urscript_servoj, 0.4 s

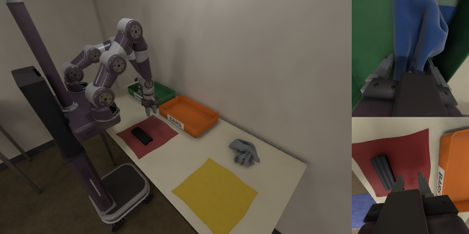R joints 0 39 -7 145 -165 -3 75, 327 -185 115, 0 1 -100, 100 0 0, 38. L joints -4 62 8 84 0 26 -86, 514 156 17, 0 0 -100, -100 1 0, 86. Torso joints 806. Base. Camera -141 -922 760, 53 58 -62, 72 -69 -3
servoj([-0.0051, 0.6879, -0.1235, 2.5237, -2.8732, -0.0503, 1.3078]) # right
rq_move(152) # right
servoj([-0.0717, 1.0775, 0.1336, 1.4673, -0.0001, 0.4610, -1.5082]) # left
rq_move(21) # left
set_torso([0.806])
set_base([0.000, 0.000, 0.0000])

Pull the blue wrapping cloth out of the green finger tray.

servoj([-0.0729, 1.0769, 0.1338, 1.4682, -0.0002, 0.4616, -1.5071]) # left
rq_move(37) # left
set_base([0.000, 0.000, 0.0001])
